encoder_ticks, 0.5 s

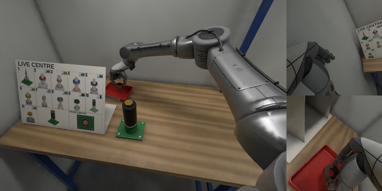R joints 87 43 -93 72 117 -38 -25, 785 -118 71, 0 0 -100, 51 86 0, 22, tips 14 25 134, 16 76 136, 7 49 68, -11 46 60. L joints 18 108 28 104 106 -94 26, 459 522 501, 0 0 -100, -100 1 0, 104, tips 9 10 133, 25 -112 135, 7 -113 135, -11 -114 131. Torso joints 709. Base. Head -20 41. Camera 134 -28 555, 70 -26 -66, -34 -94 0
3043,2537,995,2865,3374,1611,1767,22,14,25,134,16,76,136,7,49,68,-11,46,60,2254,3277,2370,3227,3254,978,2341,104,9,10,133,25,-112,135,7,-113,135,-11,-114,131,709,0,0,2048,1819,2520

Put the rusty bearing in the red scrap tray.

3031,2520,996,2849,3365,1619,1766,7,15,45,129,19,56,130,7,48,68,-11,46,60,2254,3278,2369,3226,3254,979,2342,104,9,10,133,25,-112,135,7,-113,135,-13,-117,130,709,0,0,2048,1820,2520
